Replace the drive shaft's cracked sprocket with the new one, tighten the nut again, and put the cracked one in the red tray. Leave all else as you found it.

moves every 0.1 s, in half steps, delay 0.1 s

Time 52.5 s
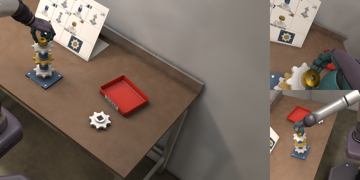C547 R435770564500600499580501559035t515521624i524572625m506570625r490543556l478542551e402674471

R498496496502416501500
R500494497503432500500
hold
hold
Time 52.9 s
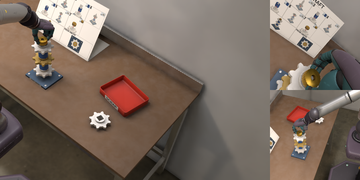C547 R435770564501600500555500584035t515521624i524572625m506571625r490543556l478542551e405673465

hold
hold
hold
R498496496500480503500
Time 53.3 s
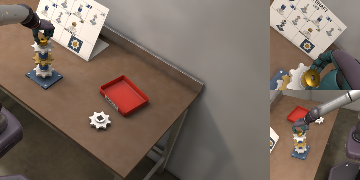C547 R435770564501600500554500584035t515521624i524572625m506571625r490543556l478542551e405673465

R500496497499458502500
R501496496499442502500
R501496496500438500500
R500496497502434501500
